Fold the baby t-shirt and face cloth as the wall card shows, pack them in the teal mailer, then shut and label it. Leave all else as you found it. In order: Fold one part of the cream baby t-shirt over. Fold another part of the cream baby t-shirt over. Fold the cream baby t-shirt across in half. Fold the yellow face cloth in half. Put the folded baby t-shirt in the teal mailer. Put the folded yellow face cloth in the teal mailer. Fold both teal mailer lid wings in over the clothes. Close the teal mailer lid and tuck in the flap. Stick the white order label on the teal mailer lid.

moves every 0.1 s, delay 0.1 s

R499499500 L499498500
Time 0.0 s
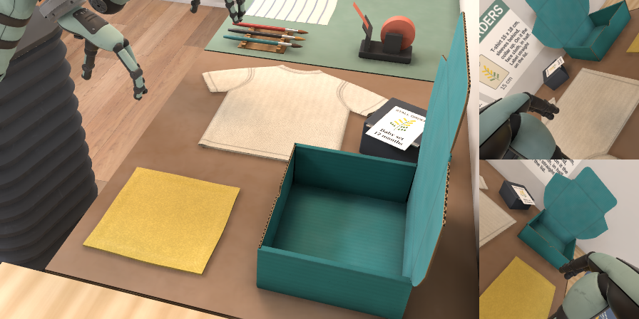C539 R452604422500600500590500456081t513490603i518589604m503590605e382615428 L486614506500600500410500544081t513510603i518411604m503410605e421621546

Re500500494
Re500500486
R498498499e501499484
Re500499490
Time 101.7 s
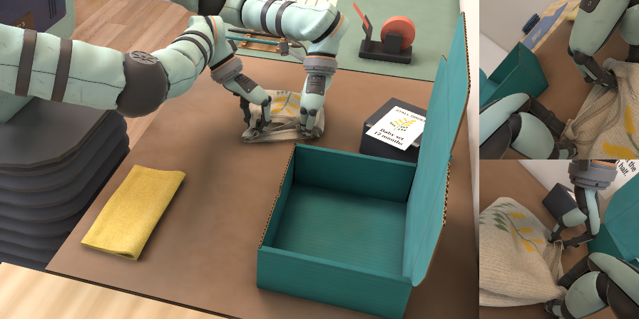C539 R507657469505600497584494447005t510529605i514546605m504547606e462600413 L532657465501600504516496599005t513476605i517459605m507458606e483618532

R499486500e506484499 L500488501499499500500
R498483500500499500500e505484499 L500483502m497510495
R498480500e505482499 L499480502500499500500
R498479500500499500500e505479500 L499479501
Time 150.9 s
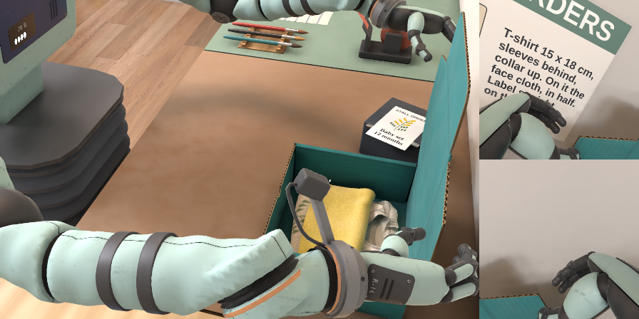C539 R550601340557531576580500440030t513518604i518560605m504560605e437602345 L577601438510531405401500490031t513482604i518439605m503439605e490611515

R502498512500499500500t499500500i500499500m500499500 L495498490500501500500t500499500i500501500m500501500
R502498511500499500500t500505499i500497499m500498499 L496498491500501500500t500493498i500504499m500502499
R501498510t500501500i500499500m500499500 L497499492500501500500t500499500i499500500m500501500
R501499508500499500500t500503500i500498500m500498500 L497499494t500493499i500504500m500502500
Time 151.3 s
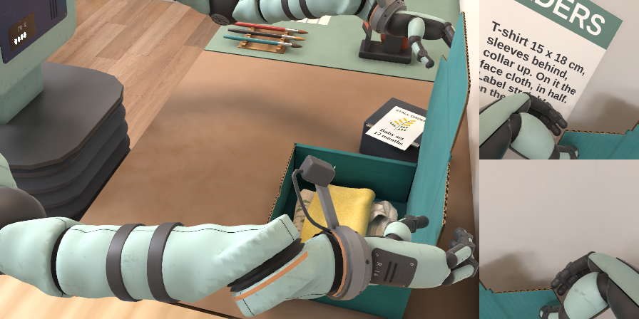C539 R551601345556531577581500441024t513520604i518557605m504557605e438602346 L576601433508531405400500491023t513479604i518443605m503443605e490610512

Rt501509498i500494499m500497499 Lt501489497i500507498m500504499
Rt500500501i500501500m500501500 Lt500499500i500499500m500501500
Lt500505502i500497501m500498501
Rt499496501i500504501 Lt499508502
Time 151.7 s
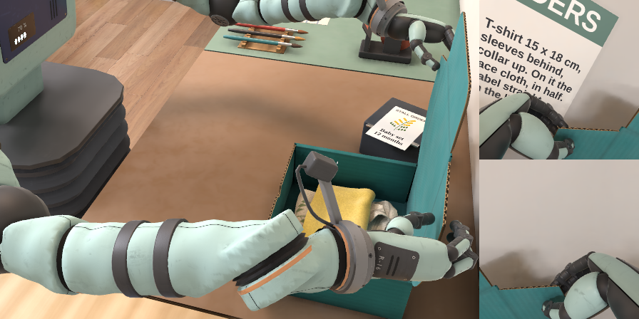C539 R552601347555531577581500442015t513526603i518553604m504555605e438603346 L576601431508531405400500492011t513470602i518448604m503446604e490610511

Rt500502500i500499500m500498500 Lt500501501i500500501m500502501
Rt500506500i500496500m500495500 Lt500495500i500504500m500505500
Li500505500m500506500
Rt500505500i500496500m500495500 Lt500495500i500506500m500506500
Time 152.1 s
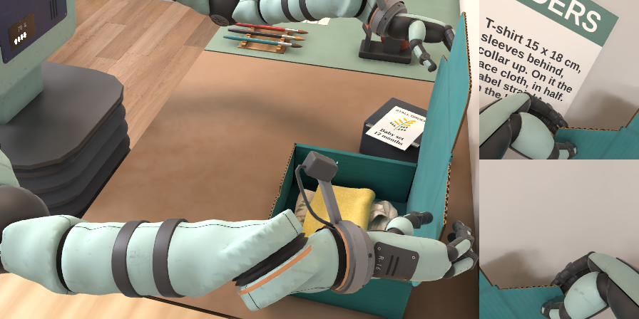C539 R552601347555531577581500442017t513525605i518554605m504554605e438603346 L576601431508531405400500492017t513475605i518445605m503446606e490610511

Rt500505500i500496500m500495500 Lt500496500i500505500m500506500
Rt500505500i500496500m500495500 Lt500496500i500506500m500506500
Rt500505500i500496500m500495500 Lt500495500i500506500m500506500
Rt500506500i500496500m500495500 Lt500497500i500506500m500505500
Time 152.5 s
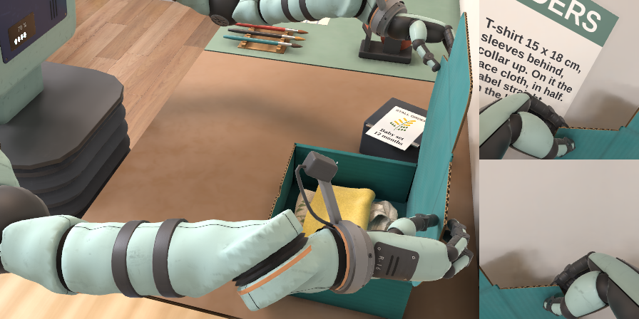C539 R552601347555531577581500442005t513531605i518550605m504548605e438603346 L576601431508531405400500492005t513470605i518452606m503453606e490610511

Rt500501499i500496500m500500499 Lt500498499i500502499m500502499
Rt500500499i500495500m500500499 Lt500494497i500503498m500503497
Rt500504499i500498500m500498499 Lt501492497
Rt500509498i500498499m500496499 Lt501491497i500503499m500504498
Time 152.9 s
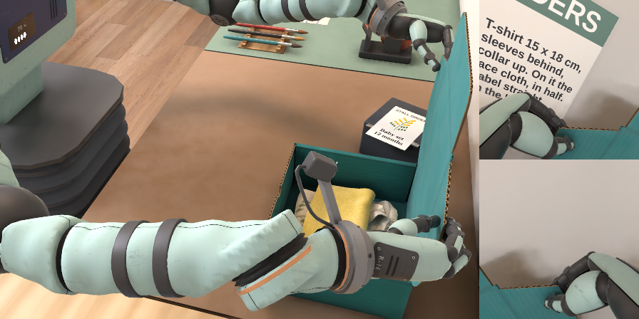C539 R552601347555531577581500442002t513532605i518546606m503548605e438603346 L576601431508531405400500492001t513469605i518456605m503455606e490610511

Rt501512497i500497498m500496499
Rt501510497 Lt500493498
Ri499496498m500495498
hold
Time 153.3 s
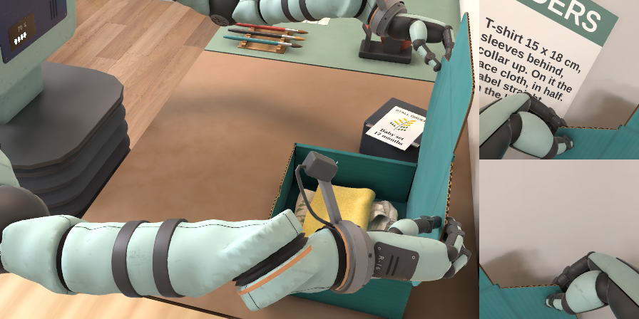C539 R552601347555531577581500442000t513535605i518546605m503547606e438603346 L576601431508531405400500492000t513468604i518456605m503455606e490610511

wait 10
R495498502500504500500 L494498501500496500500
R491498504500508500500 L490498502500492500500
R489498505500510499500 L489498502499491500500
R490498506500510499500 L489499501499491500500
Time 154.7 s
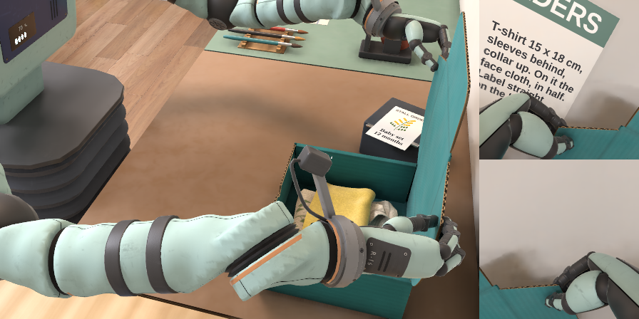C539 R551601347560531574578500437000t513534605i517546605m503547606e435604344 L574601431513531406401500486000t513468604i518456605m503455606e489613511

R491499507501509499500t501508498m501494497 L489499501499490499500t501493498m501506497
R492499508501509500500 L490498500499490499500
R492498509501509500500 L490498498499491500500
R493498509501509499500 L489499497499491500500
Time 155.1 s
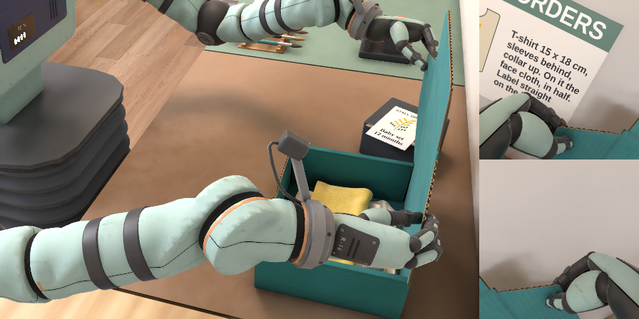C539 R547601349571530564567500426000t512535605i517546605m504548606e428607341 L570601432527530409404501471000t512468604i518456605m503454606e483621508

R494499510500509499500 L489499496499490500500e490508487
R494499511500510500500 L489499496499490500500e494504491
R495499512501510500500 L489499495499491500500t503495499e496503492
R496499513501509499500 L489498494499491500500e497502491
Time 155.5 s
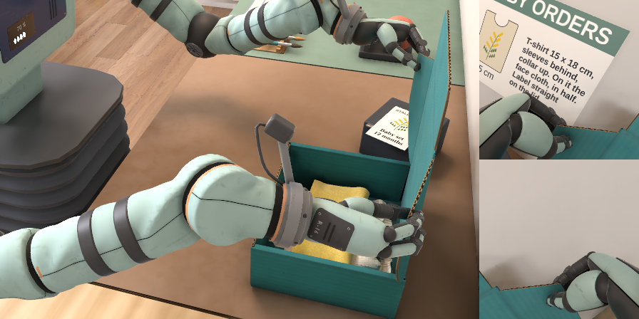C539 R544601351580529553556499417000t512536605i517548605m504549606e426615345 L567601432541529414410500457000t512466604i518455606m503453606e479625503

R496499513501509499500t502504498 L490498493499490500500e497500490
R496499512500509499500 L490498492499491499500e498499490
R497499512500509500500i500493498m500492496 L490499492499491499500i499506498e499498491
R497499511501509500500 L491499493500491500500e500497491
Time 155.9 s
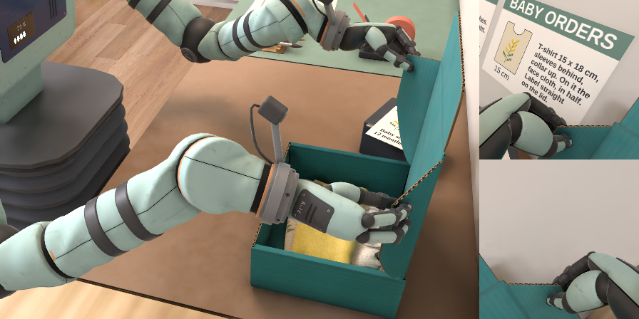C539 R542601354587528541543499410000t512536604i517548605m504548606e427623352 L563601430553528420417500444000t513466604i518454606m503454606e477626500

R499499508501506500500 L495499495500495500500e501497493
R500499504500502500500 L498499497
R501499503
hold
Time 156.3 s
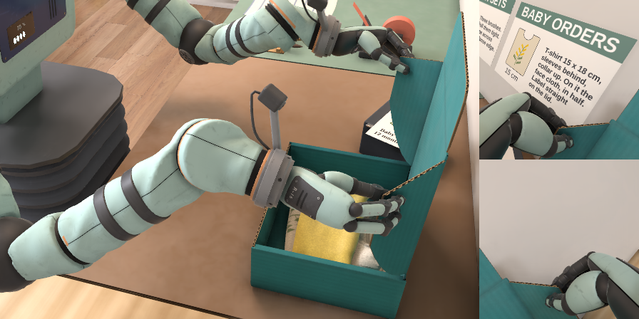C539 R541601356590527533535500406000t513535605i518546605m503546605e429626358 L562601429560527425422500437000t513466604i518455606m503455606e477626498

hold
R498499505500502501500 L495499498500498500500
R496499508500505501500 L492498496500495500500
R496499510500506500500 L492498495500494500500
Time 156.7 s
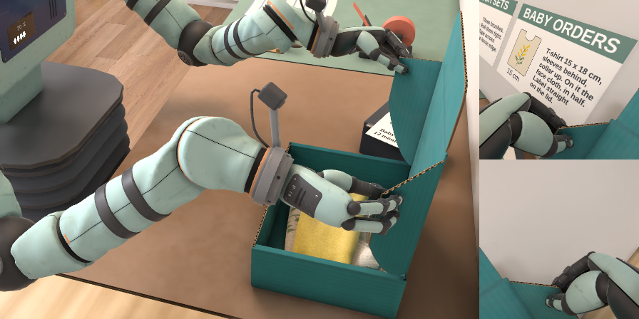C539 R540601357591527531532500405000t513535605i518546605m503546605e429627359 L561601429562527427424501435000t513466604i518455606m503455606e477626497

R497498510500506500500 L493498494500494500500
R498498510500506500500 L493498493500495500500
R499499510500505500500t502507498m500495498 L493498493500495500500
R500499511500504501500 L493499493500495500500
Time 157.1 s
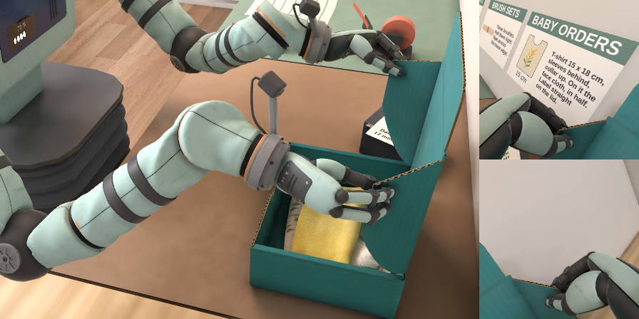C539 R539601360594527522523499403000t513534605i518546605m503546605e431630365 L558601426569527433430501429000t513467605i518455606m504455606e474627491

R500499510500505501500e507501510 L494499493500496500500
R500499510500504500500 L494498493500496500500
R500499511500504500500 L494498492500496501500
R500499510500504501500 L495499492500497500500e501494492
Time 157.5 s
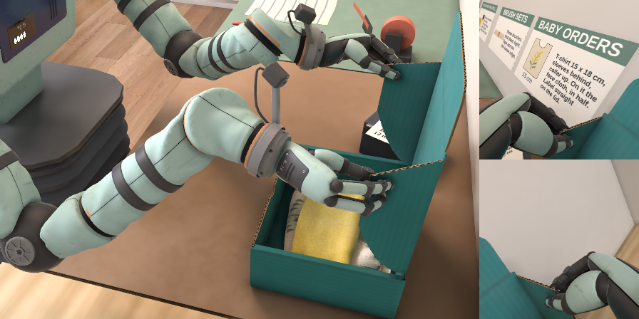C539 R539601363595527515516499401000t513534605i518546605m503545605e433631370 L556601424574527438436501424000t514467605i518455606m504456605e472627486

R501499510500503501500 L495499492500497500500e504493495
R501499510500503500500 L495499493500497500500e504493494
R501499510500503500500 L496499493500497500500t500493497i500504498m500504498e503493494
R502499510500502501500t500508498i500495498m501497499 L496499492500498501500e503493494
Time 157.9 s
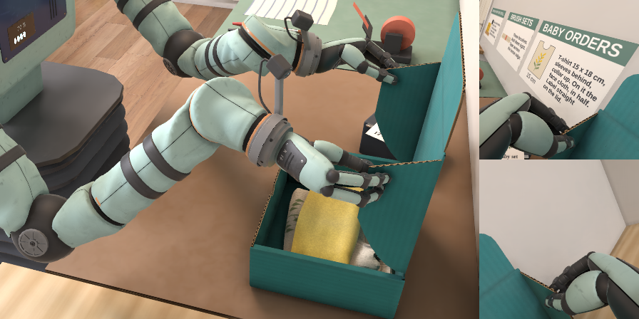C539 R539601366596527510510499401000t513534605i518546605m503545605e435632374 L555601421577527442440501420000t514468605i518455606m504456605e472625483

R502500510501502501500 L496499492500499501500e503493494
R501500508 L497499495500499500500e502496496
R501499505
hold
